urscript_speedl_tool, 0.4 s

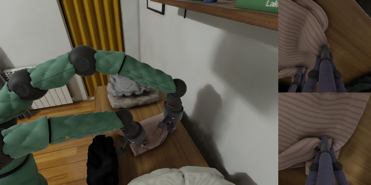R 0 620 429, 30 93 23, 94 -25 -23, 8. L 136 571 466, 0 100 0, 98 0 -21, 7. Camera 645, -2 59 81, 100 3 0

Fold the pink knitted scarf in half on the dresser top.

speedl(in_tool([-0.002, 0.001, -0.110, 0.14, 0.09, 0.03]), a=5) # right
rq_move(243) # right
speedl(in_tool([0.002, 0.002, -0.008, 0.00, 0.00, 0.00]), a=5) # left
rq_move(240) # left
